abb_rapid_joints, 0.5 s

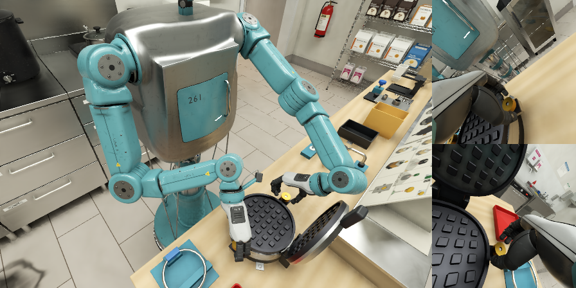R joints 21 14 -42 110 -18 -102 71, 446 -155 892, 6 -3 -100, 82 -57 6, 40, tips 15 19 124, 22 74 125, 4 74 125. L joints 69 -1 -76 31 93 -107 -138, 444 81 891, -7 -3 -100, 98 16 -7, 41, tips 15 -19 125, 21 -75 126, 4 -74 125. Torso joints 380. Base. Camera 578 -392 1495, -53 52 -67, 68 73 4
T_ROB_R: MoveAbsJ [20.9,13.8,-41.8,109.9,-18.4,-101.7,70.7], vmax, fine, tool0;
T_ROB_R: g_MoveTo 40.4;
T_ROB_R: Set_thumb [15.4,19.0,124.3];
T_ROB_R: Set_index [21.6,74.3,124.9];
T_ROB_R: Set_middle [4.0,74.4,125.2];
T_ROB_L: MoveAbsJ [69.3,-0.8,-76.5,31.4,92.9,-106.5,-138.2], vmax, fine, tool0;
T_ROB_L: g_MoveTo 40.9;
T_ROB_L: Set_thumb [15.1,-18.6,124.9];
T_ROB_L: Set_index [21.1,-74.5,125.6];
T_ROB_L: Set_middle [4.0,-74.4,125.2];
Set_torso [379.9];
Set_base [0.0,0.0,0.0];

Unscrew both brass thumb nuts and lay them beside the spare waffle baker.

T_ROB_R: MoveAbsJ [21.3,11.8,-42.0,107.9,-20.9,-103.9,72.5], vmax, fine, tool0;
T_ROB_R: g_MoveTo 40.6;
T_ROB_R: Set_thumb [15.4,19.9,124.3];
T_ROB_R: Set_middle [4.0,74.5,125.1];
T_ROB_L: MoveAbsJ [69.8,-3.0,-77.7,28.3,91.3,-107.6,-141.8], vmax, fine, tool0;
T_ROB_L: g_MoveTo 39.9;
T_ROB_L: Set_thumb [15.1,-20.6,124.9];
T_ROB_L: Set_index [21.1,-73.6,125.6];
T_ROB_L: Set_middle [4.0,-74.4,125.1];
